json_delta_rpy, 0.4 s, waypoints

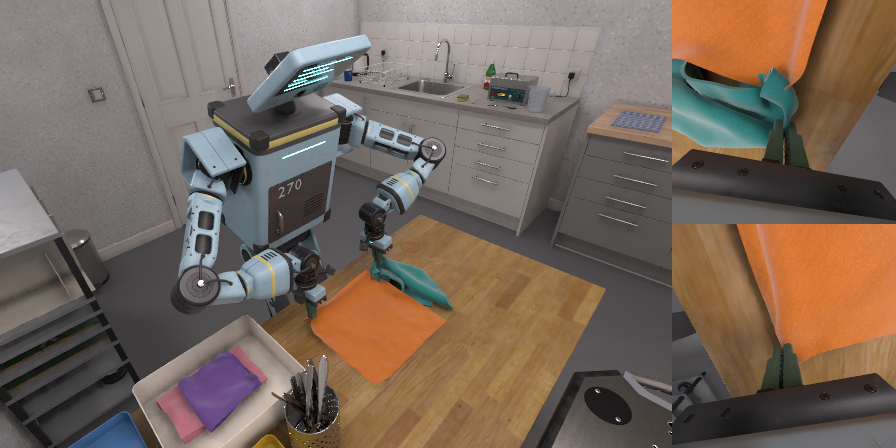R 278 -160 794, 6 0 -100, 100 0 6, 2. L 274 177 801, 6 11 -99, -100 0 -6, 5. Base. Camera 930 -661 1651, -61 58 -54, 71 70 -4

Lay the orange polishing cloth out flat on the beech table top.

{"right": {"position": {"x": -4.0, "y": 0.1, "z": -3.0}, "rotation": {"roll": -0.1, "pitch": 0.7, "yaw": 0.0}, "grip": 0.00}, "left": {"position": {"x": -3.9, "y": 0.2, "z": -2.0}, "rotation": {"roll": -0.4, "pitch": 1.0, "yaw": -0.1}, "grip": 0.00}, "base": {"forward": 0.0, "left": -0.2, "turn_left": 0.0}}
